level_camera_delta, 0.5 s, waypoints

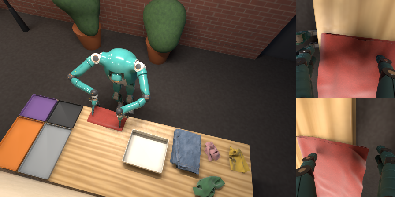R -499 1677 768, -9 92 -38, 21 39 89, 126, tips 0 -72 147, 12 74 147, -12 74 147. L -198 1664 647, 1 100 4, -23 4 -97, 126, tips 0 76 145, 12 -74 147, -12 -74 147. Base. Camera 2483, 5 87 48, 100 -5 0

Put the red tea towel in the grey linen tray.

R503498507493500502500t500498499i500500500m500500500 L501503500502500499500t500498501i500500500m500500500 B500500500
